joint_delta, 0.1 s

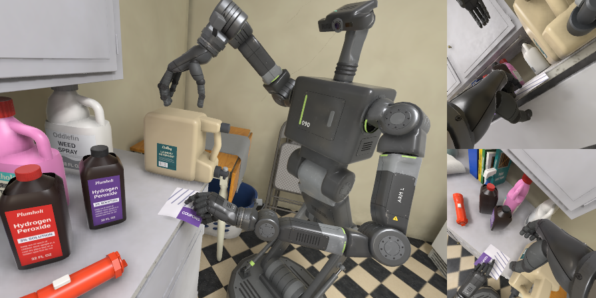R joints 131 14 -115 80 97 -83 94, 540 -68 1226, -1 11 -99, 84 -55 -7, 70, tips 15 5 125, 21 89 126, 4 89 125, -12 90 122, -28 92 108. L joints 18 20 -46 91 -165 -2 -169, 500 -38 890, 60 -56 -57, -42 40 -82, 38, tips 15 -11 124, 15 -85 125, 6 -44 74, -10 -40 66, -21 -39 60. Torso joints 348. Camera 765 478 1349, -51 -77 -38, -85 51 11

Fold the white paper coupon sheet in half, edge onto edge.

R500500500500500500500501t500500500i500500500m500500500r500499500l500500500 L490512505520501506501494t500496500i500504500m500500500r500500500l500500500
